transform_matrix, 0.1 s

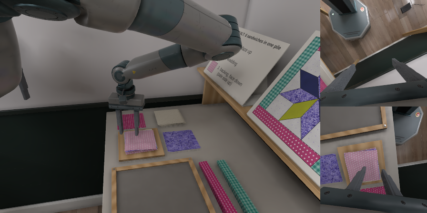R 450 -210 64, 0 0 -100, -3 100 0, 53. L 443 277 193, 0 0 -100, 0 100 0, 128. Base. Camera -222 -438 598, 85 13 -51, 15 -99 1
right matrix: -1.000 -0.027 0.004 0.450 -0.027 1.000 0.002 -0.210 -0.004 0.002 -1.000 0.064; gripper: 0.053
left matrix: -1.000 0.000 -0.002 0.443 0.000 1.000 -0.001 0.277 0.002 -0.001 -1.000 0.193; gripper: 0.128
base: 0.000 0.000 0.000

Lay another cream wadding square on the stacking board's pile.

right matrix: -0.992 0.126 0.003 0.473 0.126 0.992 0.001 -0.227 -0.003 0.001 -1.000 0.068
left matrix: -1.000 0.000 0.000 0.443 0.000 1.000 0.000 0.277 0.000 0.000 -1.000 0.193
